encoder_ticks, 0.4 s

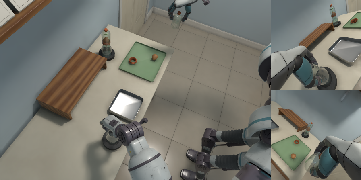R joints 9 104 13 114 90 -45 17, 644 -458 308, 0 0 -100, 97 26 0, 52, tips 22 21 153, 30 93 154, 6 93 154. L joints 50 60 -27 116 53 -68 21, 676 339 132, 1 0 -100, -96 28 -1, 43, tips 21 -23 153, 29 -86 154, 6 -87 153. Torso joints 460. Base. Camera 493 674 1130, 16 -52 -84, -90 -43 9
2151,3232,2191,3349,3076,1536,2241,52,22,21,153,30,93,154,6,93,154,2619,2736,1746,3363,2653,1279,2289,43,21,-23,153,29,-86,154,6,-87,153,460,0,0,2048

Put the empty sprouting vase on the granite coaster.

2155,3230,2190,3350,3076,1533,2240,37,24,51,146,29,74,151,7,82,151,2611,2734,1743,3361,2646,1286,2289,28,24,-49,148,29,-73,151,6,-80,152,460,0,0,2048
